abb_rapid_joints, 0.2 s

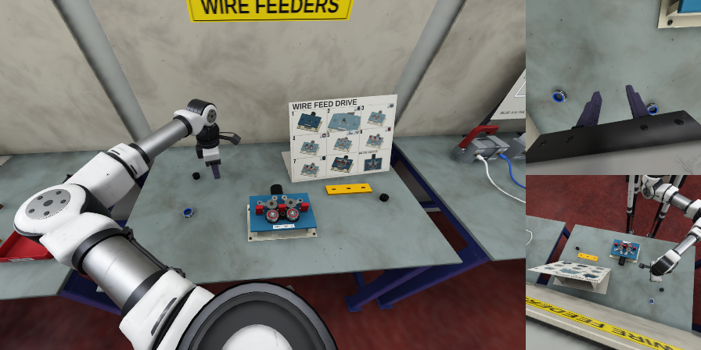R joints -62 94 90 95 85 90 45, 758 127 94, -1 0 -100, -98 -19 1, 44. Torso joints 606. Base. Head -4 47. Camera 250 -5 598, 68 -5 -73, -7 -100 0
MoveAbsJ [-61.7,94.4,89.5,95.5,85.1,90.4,45.1], vmax, fine, tool0;
g_MoveTo 43.9;
Set_torso [606.2];
Set_base [0.0,0.0,0.0];
Set_head [-3.9,46.7];

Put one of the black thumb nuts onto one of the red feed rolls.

MoveAbsJ [-60.4,93.4,90.8,84.3,86.4,89.5,53.1], vmax, fine, tool0;
Set_base [-0.2,0.1,0.0];
